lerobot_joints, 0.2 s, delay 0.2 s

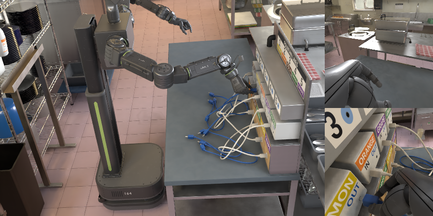R joints 75 42 -73 69 42 -69 144, 723 -347 196, 71 27 -65, 0 -93 -38, 5, tips 13 26 105, 13 49 106, 6 38 53, -9 36 47, -19 35 42. L joints 37 107 -53 135 38 -33 122, 446 355 228, 42 -50 -76, -77 -64 0, 17, tips 13 -19 104, 13 -60 105, 5 -37 62, -8 -34 56, -18 -33 50. Torso joints 722. Base. Camera 412 -1928 1178, -7 83 -55, 100 2 -9
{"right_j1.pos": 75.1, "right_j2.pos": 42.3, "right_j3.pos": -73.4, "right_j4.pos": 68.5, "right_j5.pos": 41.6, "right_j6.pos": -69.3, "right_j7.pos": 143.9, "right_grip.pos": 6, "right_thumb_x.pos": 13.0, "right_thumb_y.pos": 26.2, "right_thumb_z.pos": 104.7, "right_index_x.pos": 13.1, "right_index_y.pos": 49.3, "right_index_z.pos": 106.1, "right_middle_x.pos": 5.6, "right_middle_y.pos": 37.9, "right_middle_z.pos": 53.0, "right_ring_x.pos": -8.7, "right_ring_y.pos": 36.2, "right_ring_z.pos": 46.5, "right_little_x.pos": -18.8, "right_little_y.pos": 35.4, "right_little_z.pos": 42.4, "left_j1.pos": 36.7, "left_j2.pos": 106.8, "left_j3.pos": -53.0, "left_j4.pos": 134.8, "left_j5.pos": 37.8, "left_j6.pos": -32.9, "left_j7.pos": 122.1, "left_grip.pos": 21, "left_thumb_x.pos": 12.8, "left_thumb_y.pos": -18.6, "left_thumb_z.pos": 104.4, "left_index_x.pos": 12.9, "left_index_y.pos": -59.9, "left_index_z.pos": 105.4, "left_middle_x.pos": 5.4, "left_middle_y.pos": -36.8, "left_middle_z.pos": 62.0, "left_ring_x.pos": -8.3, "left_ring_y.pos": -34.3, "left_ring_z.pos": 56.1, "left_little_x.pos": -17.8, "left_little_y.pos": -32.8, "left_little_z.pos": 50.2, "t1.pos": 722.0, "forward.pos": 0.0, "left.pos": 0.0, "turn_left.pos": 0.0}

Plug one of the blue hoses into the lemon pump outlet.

{"right_j1.pos": 75.6, "right_j2.pos": 40.6, "right_j3.pos": -73.3, "right_j4.pos": 66.0, "right_j5.pos": 41.3, "right_j6.pos": -68.7, "right_j7.pos": 143.3, "right_grip.pos": 0, "right_thumb_x.pos": 17.3, "right_thumb_y.pos": 55.3, "right_thumb_z.pos": 91.7, "right_index_x.pos": 19.2, "right_index_y.pos": 19.7, "right_index_z.pos": 90.6, "right_middle_x.pos": 5.5, "right_middle_y.pos": 37.9, "right_middle_z.pos": 52.9, "right_ring_x.pos": -8.8, "right_ring_y.pos": 36.4, "right_ring_z.pos": 46.3, "right_little_x.pos": -18.6, "right_little_y.pos": 35.4, "right_little_z.pos": 42.4, "left_j1.pos": 36.6, "left_j2.pos": 106.7, "left_j3.pos": -53.0, "left_j4.pos": 134.7, "left_j5.pos": 37.8, "left_j6.pos": -32.9, "left_j7.pos": 122.0, "left_grip.pos": 21, "left_thumb_x.pos": 12.7, "left_thumb_y.pos": -18.8, "left_thumb_z.pos": 104.3, "left_index_x.pos": 12.7, "left_index_y.pos": -59.0, "left_index_z.pos": 105.4, "left_middle_x.pos": 5.3, "left_middle_y.pos": -36.9, "left_middle_z.pos": 61.9, "left_ring_x.pos": -8.3, "left_ring_y.pos": -34.2, "left_ring_z.pos": 56.2, "left_little_x.pos": -17.7, "left_little_y.pos": -32.8, "left_little_z.pos": 51.0, "t1.pos": 722.2, "forward.pos": 0.0, "left.pos": 0.0, "turn_left.pos": 0.0}
